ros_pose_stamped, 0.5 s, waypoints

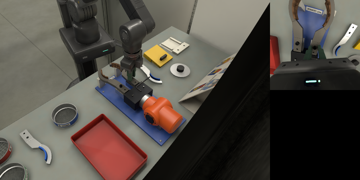R 531 30 103, 0 0 -100, -54 84 0, 20. Base. Camera 1059 -277 723, -55 34 -76, 51 86 2
pose: {position: {x: 0.5307, y: 0.0301, z: 0.1030}, orientation: {x: 0.284, y: -0.959, z: 0.001, w: 0.002}}
gripper: {position: 0.0202}
base: {forward: 0.0000, left: 0.0000, turn_left: 0.000}

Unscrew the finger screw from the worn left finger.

pose: {position: {x: 0.5305, y: 0.0302, z: 0.1022}, orientation: {x: -0.224, y: -0.975, z: -0.001, w: -0.001}}
